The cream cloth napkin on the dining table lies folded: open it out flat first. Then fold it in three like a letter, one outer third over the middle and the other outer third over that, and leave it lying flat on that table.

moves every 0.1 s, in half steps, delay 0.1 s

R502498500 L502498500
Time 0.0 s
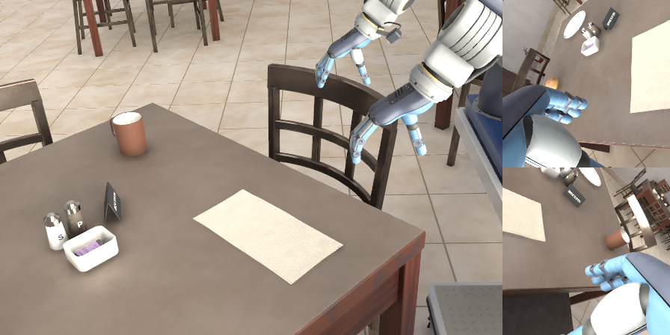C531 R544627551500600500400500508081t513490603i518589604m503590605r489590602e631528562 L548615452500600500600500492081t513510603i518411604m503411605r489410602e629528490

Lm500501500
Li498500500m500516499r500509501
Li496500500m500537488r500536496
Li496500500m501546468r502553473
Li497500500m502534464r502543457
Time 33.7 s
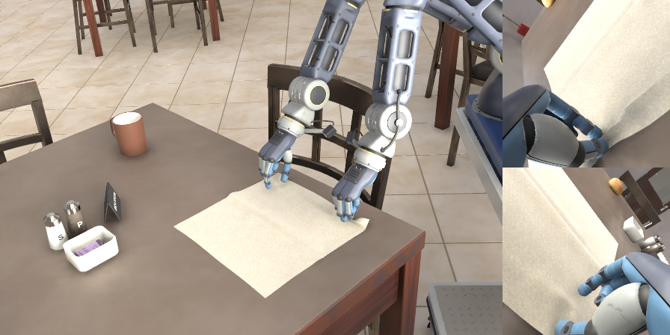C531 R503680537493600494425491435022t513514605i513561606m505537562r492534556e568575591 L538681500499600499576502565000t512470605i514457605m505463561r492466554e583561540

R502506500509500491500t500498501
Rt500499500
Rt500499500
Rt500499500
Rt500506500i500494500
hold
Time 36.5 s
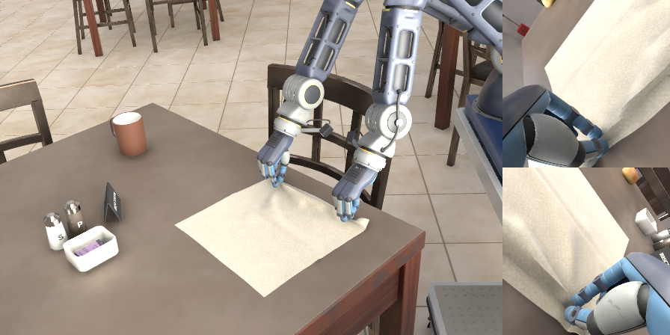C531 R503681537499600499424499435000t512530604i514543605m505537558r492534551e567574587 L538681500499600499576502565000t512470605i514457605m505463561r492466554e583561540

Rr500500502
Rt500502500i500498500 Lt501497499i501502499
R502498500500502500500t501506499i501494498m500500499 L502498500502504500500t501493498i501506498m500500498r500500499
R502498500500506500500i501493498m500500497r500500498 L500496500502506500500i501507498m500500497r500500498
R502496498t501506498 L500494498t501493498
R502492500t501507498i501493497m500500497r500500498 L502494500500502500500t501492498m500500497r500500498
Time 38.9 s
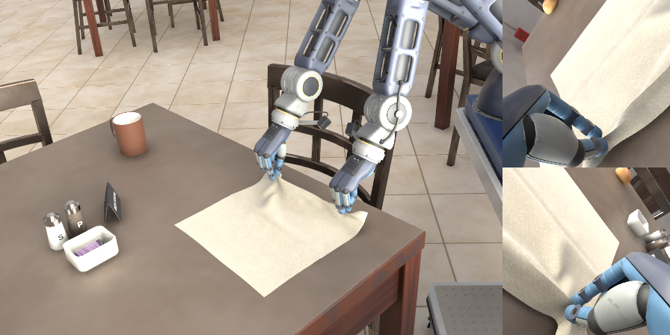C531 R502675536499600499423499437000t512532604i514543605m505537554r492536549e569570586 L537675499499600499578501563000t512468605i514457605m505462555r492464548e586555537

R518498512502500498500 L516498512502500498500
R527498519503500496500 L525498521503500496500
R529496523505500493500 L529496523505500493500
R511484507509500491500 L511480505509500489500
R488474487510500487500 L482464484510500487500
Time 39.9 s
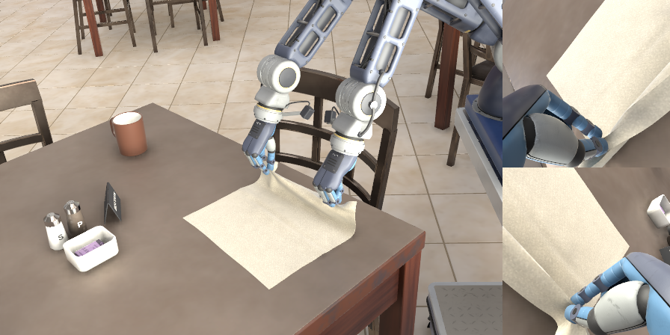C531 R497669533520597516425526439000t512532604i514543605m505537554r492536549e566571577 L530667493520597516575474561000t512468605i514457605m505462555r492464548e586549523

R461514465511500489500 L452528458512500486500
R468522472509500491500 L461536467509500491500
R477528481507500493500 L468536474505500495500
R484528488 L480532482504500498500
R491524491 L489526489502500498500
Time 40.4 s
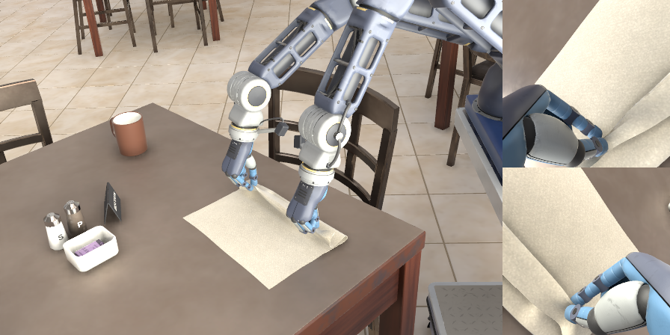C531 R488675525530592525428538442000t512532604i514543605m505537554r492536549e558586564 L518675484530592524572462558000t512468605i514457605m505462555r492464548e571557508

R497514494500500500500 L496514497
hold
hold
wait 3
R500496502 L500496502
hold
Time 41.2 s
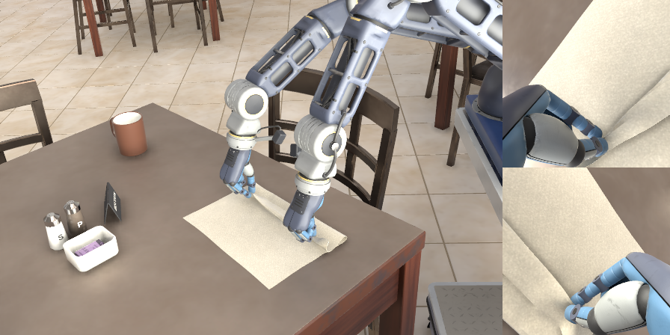C531 R488678524530592525429539442000t512532604i514543605m505537554r492536549e557590562 L517678483530592525571461558000t512468605i514457605m505462555r492464548e568560507

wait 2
R502498502
hold
R504502503498500502500t501503499i501496499m500500502r500500501 L504504501497500504500t501496498i501504499m500501501r500500501
R509508505495500507500t501495500i500507501m500500505r500499504 L507508505493500509500t501505500i500493501m500501504r500501504
R511508507491500511500t501488500i499516500m500499506r500498506 L509506505493500509500t501512500i499484500m500500505r500502506
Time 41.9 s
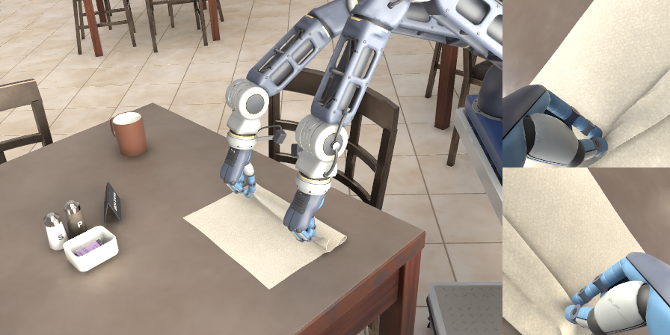C531 R488678525529593524428537441000t512531604i514543605m505537555r492536549e557589563 L517679483528593523572464559000t512468604i514457605m505463555r492464549e568560507

R511502507491500511500t500487500i498517500m500500506r500498506 L508502503491500511500t500513500i498483500m500500505r500501506
R511498509488500516500m500500502 L509500505488500516500m500500502
R513498508483500522500m500500502r500500501 L507500507482500520500m500500502
R509500505479500525500 L504500503479500525500t500502500i500497500m500500502
R500500498479500525500 L500500498479500527500
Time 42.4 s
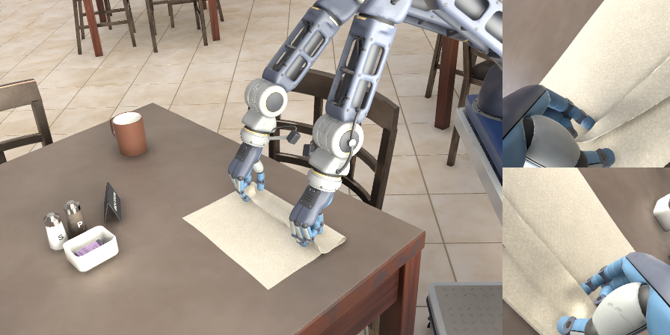C531 R490679527516598514424521438017t513519604i512560606m506536561r492533556e560582571 L519680484516598513576479562016t512481604i513441605m505463561r492466556e570560513

R489498489479500525500 L491498491479500525500
R480496482479500525500 L484496486479500525500
R477494481479500525500 L482494484481500527500
R479492480481500525500 L484494484481500525500
R480494482488500518500 L484496488486500516500
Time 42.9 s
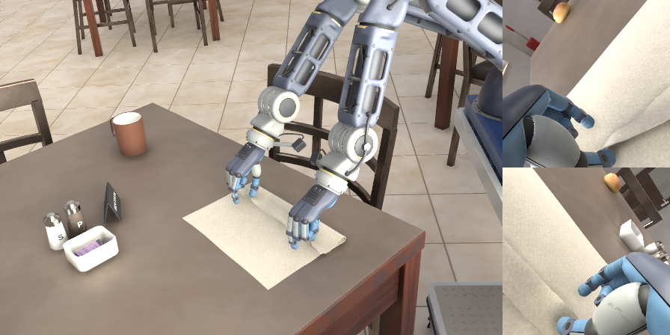C531 R485679523492599493423490437018t513518604i512561606m506536562r492534555e560584578 L515679481492599494577510563018t512482604i513439605m505463562r492466556e570564522

R477496481495500507500 L484498486495500507500
R477498479 L482496484
R477498479 L482496484
R477496481 L482496482
R477494481 L484496484
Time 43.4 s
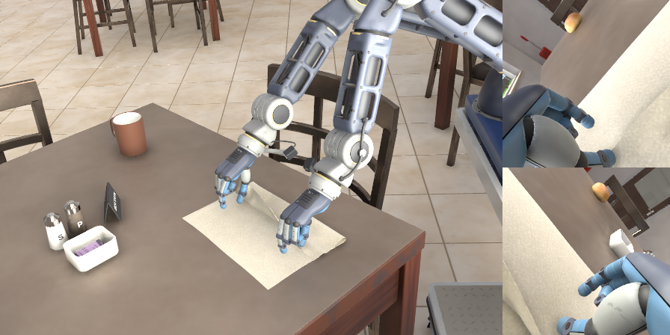C531 R478679517485598488424480438018t513518604i512561606m506536562r492534555e558589577 L509679476485598488576520562018t512482604i513439605m505463562r492466556e567567522

R482482482 L486484488
R486472488 L489470489
R476472483504500498500 L477472481503500496500
R460482471507500491500 L462484471507500491500
R456492467510500487500 L458492469510500487500
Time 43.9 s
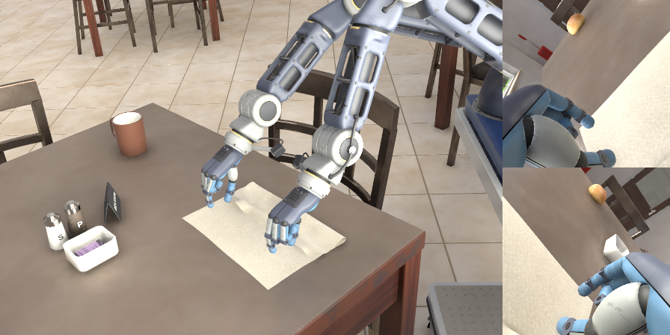C531 R471674511487599490424483438018t513518604i512561606m506536562r492534555e556592573 L503674471487599490577517562018t512482604i513439605m505463562r492466556e567565519

R461498475514500484500 L462498473514500484500
R469500480512500486500 L471500479512500486500
R480500486509500489500 L482500486509500489500
R491498493505502493500 L491498493
L498496496502500498500
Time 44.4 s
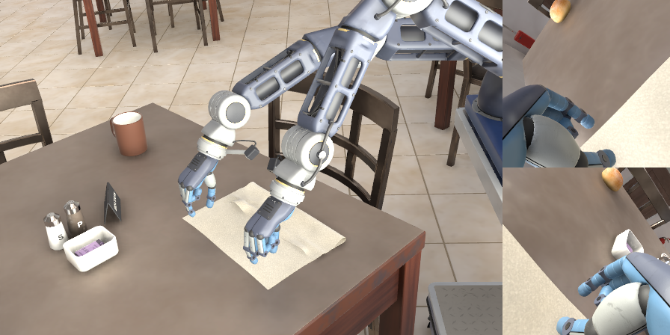C531 R462674506500600499422499437018t513518604i512561606m506536562r492534555e553606558 L495674466499600499578501563018t512482604i513439605m505463562r492466556e564567510

R500498500
hold
hold
R502502502 L500504500
R502508502 L498510500500502500500
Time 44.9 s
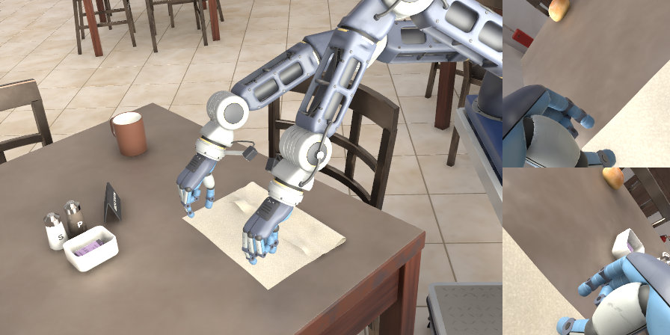C531 R462674506500600500422500437018t513518604i512561606m506536562r492534555e553607556 L495674466500600500578500563018t512482604i513439605m505463562r492466556e563567510

R502514502500502500500 L496514499500504500500
R502516502 L496516499
R502518500502502500500 L500518500
R502518500 L502518500
R502516500500500500500 L502516500
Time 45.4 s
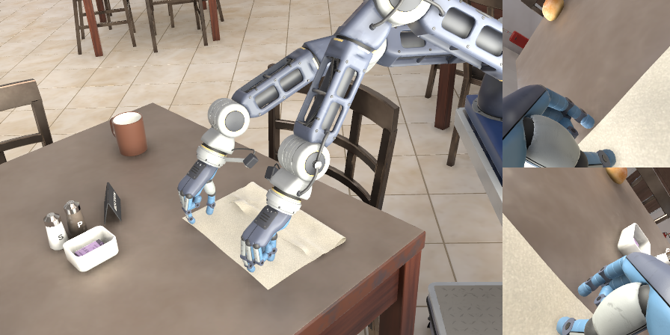C531 R462679506500600501421501438018t513518604i512561606m506536562r492534555e553610555 L493679465500600500579500562018t512482604i513439605m505463562r492466556e561570508

R502514502 L502514500
L502508500
R502504502
hold
Ri500501500
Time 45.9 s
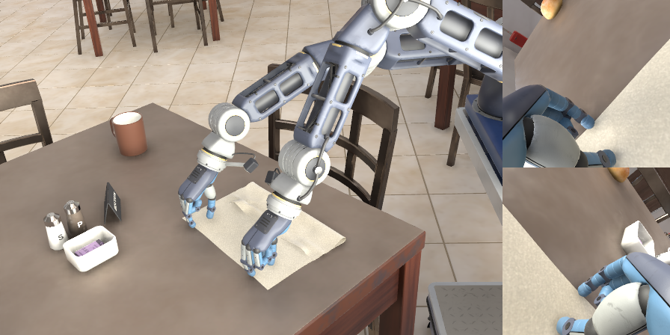C531 R462681506500600500421500438018t513518604i513560605m506536562r492534555e553612555 L493681465500600500579500562018t512482604i513440605m505463562r492466556e560572507

Rt500505500i500495500 Lt500495500i499504500
R506502503 L504504503i500504500
Rt500505500i500495500 L506504503t500495500i500504500
R509502505t500504500i501493500 L509504505t500495500i500505500
R509502505t500504500 L509504505i500505500
R509502507i501492499 L509504505t500496500i500505500
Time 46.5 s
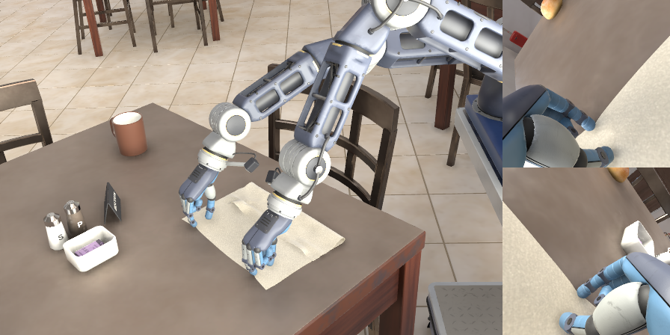C531 R462681506500600500421500438011t513523604i512557606m506536562r492534555e553611556 L494681466500600500579501562012t512478604i512443605m505463562r492466556e560572507

R509502505t500504500i501492499 L509504505t500496500i501506500
R509502505t500504500 L511502507t500496500i501506500
R509502505t500504500 L511502507t500496500i501506500
R509500505t500503499i500495499 L509502507i500503499
R509500505t501513496i502485495m500500498r500500498 Lt501491497i502511496m500500499r500500499
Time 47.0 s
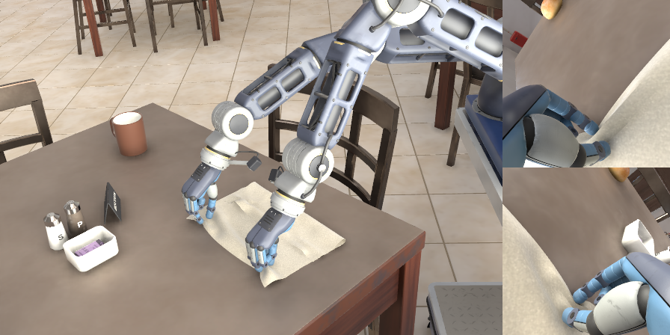C531 R464681508500600500421500438002t513529604i514550606m506536562r492534555e553608558 L495681467499600500579501562003t513472604i513449606m505463562r492466556e561571508

Rt502521491i504478490m500500497 L506502503t502482493i504519492m500500497r500500497
Rt502520490i504480489r500500497 Lt503478490i505522489
R502498500t502516493i503485492m500500497 Li504520490m500500497r500500498
Rt503512495i502487494r500500498 Lm500500497r500500498
Rt504510496i502489495m500500497r500500498 Lr500500498
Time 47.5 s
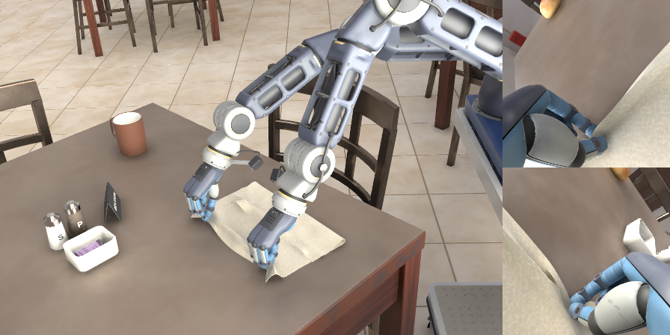C531 R464681508500600500421500438000t510536602i515541603m506536559r492534552e553607559 L496681467500600500579500562000t513467603i514456604m506463559r492466553e561571508

Rt504508498i501492497r500500498 Lt502481491i504519490m500500497r500500498
Rt503505499i500495498m500500497r500500498 Lt502483493i503517492r500500498
Rt503503500i501497499r500501498 Lt502485494i503514494m500500498r500500498
R502500498t502502500i500498500m500501498 Lt501487495i502513495m500500498r500500498
Rt502501500i500499500m500501500r500501499 Lt501488496i502511496m500500498r500499498
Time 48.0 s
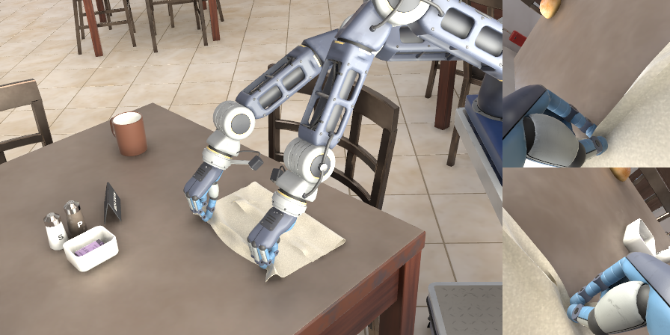C531 R464681508500600500421500438000t511534604i515542604m506536554r492534549e553607559 L496681467500600500579500562000t513468604i514456604m506463555r492466549e561571508

Rm500500502r500501501 Lt501490497i502509497
Rt502501500i499500500m500500503r500500502 Lt500492498i501506498m500499499
Rm500500503r500499503 Lt500494498i500505498r499499499
Rt502501500i500501500m500500503r500499503 Lt500496499i500503499m500500501r499500500
Rm500500503 Lt500497499i500502499m500501502r500500502
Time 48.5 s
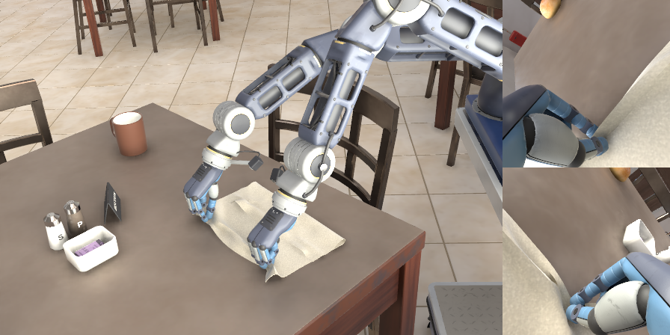C531 R464681508500600500421500438000t511533604i514542605m506537557r492534551e553607558 L496681467500600500579500562000t513468604i514456605m506462553r491464547e561570508

Rt502500500r500500502 Lt500498500i500501500m500501503r500501503
Rt501500500 Lm500501503r500501503
Rt501501500m500500501 Lt500499500m500500503r500501502
R504500501t502505499i501495499m499500500 Lt500494498i501506498
R504498501t502506498m500500498r500500498 L502500500t500493498i501507498m500500499r500500499
R502496500i501494498 L502498500m500500498r500499498
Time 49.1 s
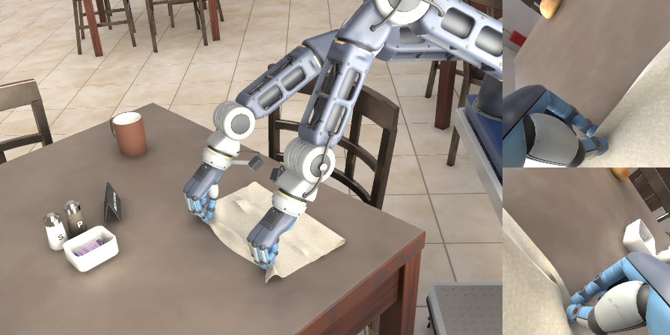C531 R464681508500600500421500438000t512533604i514543605m505537560r492534553e553607558 L496681467500600500579500562000t513468604i514456605m506463558r491466551e561570508

R502494500498500502500t501506498m500500497r500500498 L502494500m500500498
R504488501r500500498 L504488501m500499498r500499498
R504480503500500500500m500500497r500500498 L504482503t500492498
R506474503r500501498 L507476505
R509472505 L509472505i501507497
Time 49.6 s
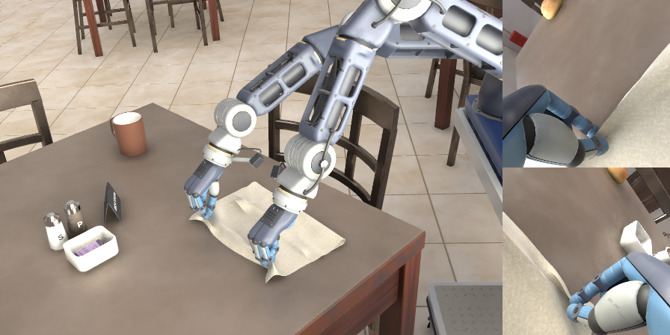C531 R465679508500600500421500438000t511534604i515542605m505537556r492534550e553605559 L496679468500600500579500562000t513468605i514456605m506462555r491464548e562569509

R509480505r500501499 L506480503
Rr500501499
L502498500t501492497
Rt502504499i500496499m500501499
Rt502503499i500497499m500500501r500499501
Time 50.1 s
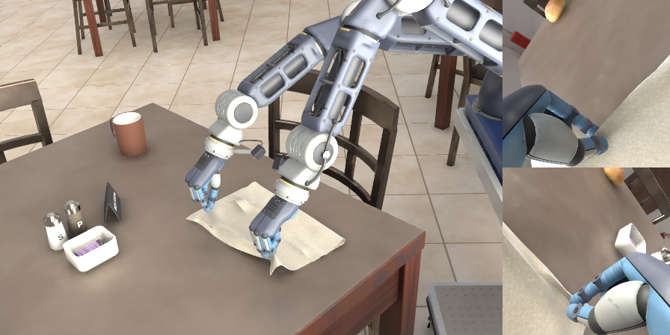C531 R466675509500600500421500438000t511534604i515542605m505537555r492536548e554601561 L497675468500600500579500562000t513468605i514455605m506462555r491464548e564566510

Rt501502499i500497499
Rt501503499m500500502r500499502
Rt502506499i501498499
Rm500500502
Rt501505499r500500501
Rt501504499i500501500m500499502r500500502
Rm500500502
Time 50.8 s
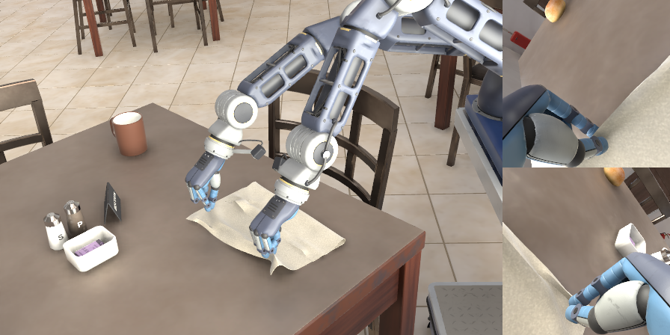C531 R466675509500600500421500438000t511532605i515540605m505537557r492535550e554601561 L497675468500600500579500562000t513468604i514456605m506462555r491464548e564566510

Rm500500502r500499502
Rm500500502r500499502
Ri500501500
Rm500500501r500500501
Rt501503499
hold
hold
Rt501504499
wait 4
Rt501503499
Ri500501500
hold
hold
Rt501504499
Rr500500499
hold
Rm500500499
Rt501503499
hold
hold
hold
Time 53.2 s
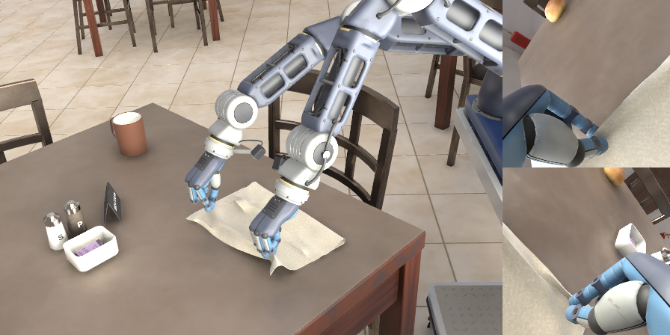C531 R466675509500600500421500438000t511532604i515541605m505537560r492534553e554601561 L497675468500600500579500562000t513468604i514456605m506462555r491464548e564566510

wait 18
R500498498i501501500
R498498496498500502500t501500499i501504501
R495500493t501493500i500512502m500500501r500500501
R493500491t500487500i498520502m500500502r500500502
R492502487t500487500i498519500m500500503r500500502
R493504489t500492500i498512499m500500502
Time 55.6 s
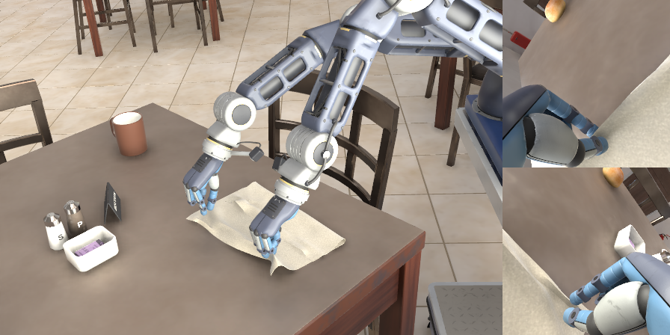C531 R464675508499600499421499438004t512526604i515549607m505537561r492534554e553603559 L497675468500600500579500562000t513468604i514456605m506462555r491464548e564566510

R495510495i499504498
R498512496t501500500i499501499
R502514498
R504516499
R502514502t500501500i499499500
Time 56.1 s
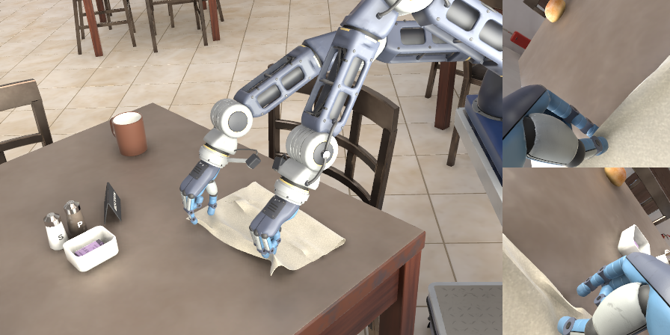C531 R463679506499600499421499438016t512519604i513559606m505537563r492534555e553608557 L497675468500600500579500562000t513468604i514456605m506462555r491464548e564566510

R502510502
R502506502
Rt500501500
R504504501t500502500i500499499
hold
Rt500502501
Rt500503500i500497500
